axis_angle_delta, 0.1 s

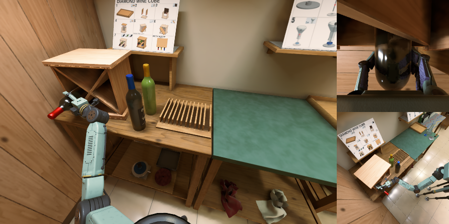R 868 448 131, 63 78 1, 1 0 -100, 73. Base. Camera 242 -9 510, 77 -9 -63, -11 -99 0

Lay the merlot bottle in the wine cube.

position: 0.0 -0.1 0.3; rotation: -0.25 -0.96 -0.15 0.9; gripper: 9.4
base: 0.0 0.0 0.0
